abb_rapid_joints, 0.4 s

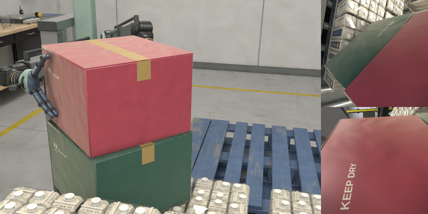R joints 93 93 239 89 -77 93, 247 -894 1248, 96 -28 0, 0 0 -100, 126, tips 0 -102 126, 12 102 129, -12 105 126. L joints -57 103 247 3 -62 161, 480 -516 1190, 32 -59 -75, 12 -75 65, 126, tips 0 98 128, 12 -101 130, -12 -101 129. Torso joints 707. Camera 909 -1978 1627, -25 91 -35, 97 26 0
T_ROB_R: MoveAbsJ [93.2,92.7,239.0,89.4,-77.1,92.7], vmax, fine, tool0;
T_ROB_R: g_MoveTo 126.1;
T_ROB_R: Set_thumb [0.0,-101.7,125.7];
T_ROB_R: Set_index [11.5,101.8,128.9];
T_ROB_R: Set_middle [-11.5,105.3,126.0];
T_ROB_L: MoveAbsJ [-57.1,103.5,247.4,3.3,-61.8,160.6], vmax, fine, tool0;
T_ROB_L: g_MoveTo 126.1;
T_ROB_L: Set_thumb [0.0,98.4,128.4];
T_ROB_L: Set_index [11.5,-100.6,129.7];
T_ROB_L: Set_middle [-11.5,-101.4,129.1];
Set_torso [706.8];

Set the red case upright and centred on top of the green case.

T_ROB_R: MoveAbsJ [94.9,92.3,260.7,90.6,-79.1,91.7], vmax, fine, tool0;
T_ROB_R: Set_thumb [0.0,-102.3,125.1];
T_ROB_R: Set_index [11.5,101.3,129.1];
T_ROB_R: Set_middle [-11.5,95.3,133.0];
T_ROB_L: MoveAbsJ [-55.3,103.4,228.3,6.6,-60.5,156.2], vmax, fine, tool0;
T_ROB_L: Set_thumb [0.0,113.7,112.9];
T_ROB_L: Set_index [11.5,-102.5,128.0];
T_ROB_L: Set_middle [-11.5,-102.3,128.3];
